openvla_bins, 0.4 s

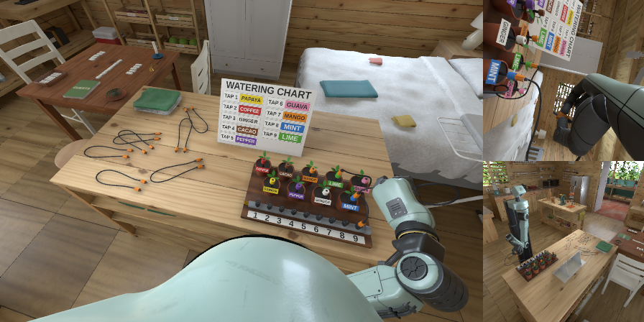R 440 82 527, 80 -14 59, -44 -81 40, 0, tips 23 41 129, 25 67 131, 8 54 76, -13 52 67. Base. Camera 1548, 0 -61 -79

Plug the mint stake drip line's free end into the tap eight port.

91 163 159 119 133 76 0 128 128 128 128 128 128 128 128 128 128 128 128 128 128 128
